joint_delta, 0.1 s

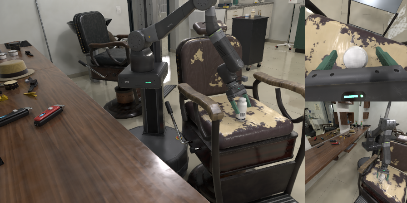R joints -76 68 77 112 -13 88, 231 587 74, 33 43 -84, 79 -61 0, 100. Torso joints 430. Camera 1474 398 674, -88 -22 -41, -21 98 -6

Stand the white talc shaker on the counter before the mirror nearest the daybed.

R500501499502500498460
